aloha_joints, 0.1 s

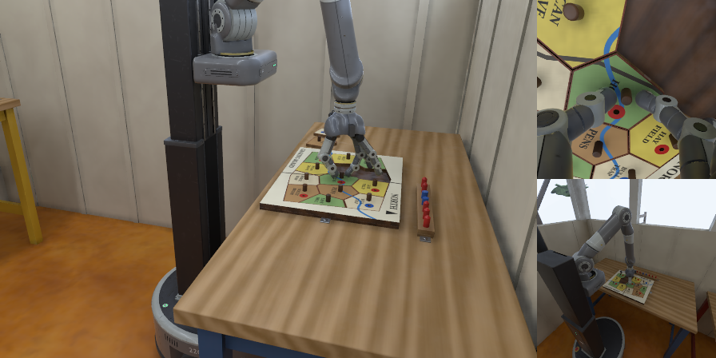R joints 31 44 10 125 -35 14 -25, 450 -156 45, 3 0 -100, 88 47 2, 20, tips 0 -23 176, 30 102 173, 0 20 179, -30 102 173. Torso joints 916. Base. Camera 586 -1352 517, -27 88 -39, 96 29 1
[0.544, 0.760, 0.170, 2.184, -0.604, 0.239, -0.442, 0.13, 0.000, -0.023, 0.176, 0.030, 0.102, 0.173, 0.000, 0.020, 0.179, -0.030, 0.102, 0.173, 0.916, 0.000, 0.000, 0.000]

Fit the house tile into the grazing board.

[0.549, 0.753, 0.175, 2.186, -0.604, 0.246, -0.447, 0.19, 0.000, -0.028, 0.176, 0.030, 0.119, 0.161, 0.000, 0.025, 0.179, -0.030, 0.120, 0.161, 0.916, 0.000, 0.000, 0.000]
